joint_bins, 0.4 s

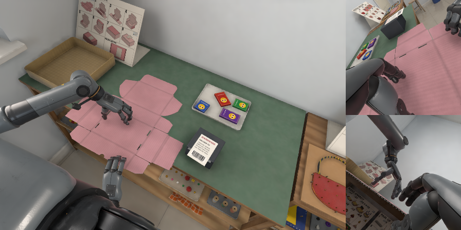R joints 1 36 -85 88 -105 -73 132, 297 4 5, 80 27 -54, 51 17 84, 41, tips 17 18 124, 26 75 125, 6 75 124, -15 75 121. L joints 10 35 -30 110 58 -68 -38, 475 111 31, 0 -1 -100, -27 96 -1, 87, tips 17 5 124, 28 -98 126, 6 -99 125, -17 -100 121. Torso joints 738. Base. Camera 90 -268 773, 56 18 -81, 39 -92 7

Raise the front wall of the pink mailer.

129 129 129 129 129 129 127 107 128 128 128 128 128 128 128 128 128 128 128 128 127 128 127 127 128 130 126 237 128 128 128 128 127 127 128 128 128 128 128 128 128 128 128 128
